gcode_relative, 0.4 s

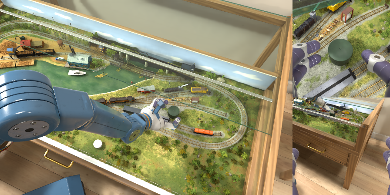R 619 -341 168, 32 92 -22, 94 -30 14, 126, tips 0 -75 146, 12 74 147, -12 74 147. L 740 276 47, 77 21 -60, 26 -97 0, 62, tips 0 40 146, 12 -39 146, -12 -39 146. Camera 539 4 796, 17 43 -89, 93 -38 -1

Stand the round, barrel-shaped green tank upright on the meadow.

T2 G91 G1 X12.9 Y3.4 Z-19.7 A0.0 B0.0 C0.0 S62.2
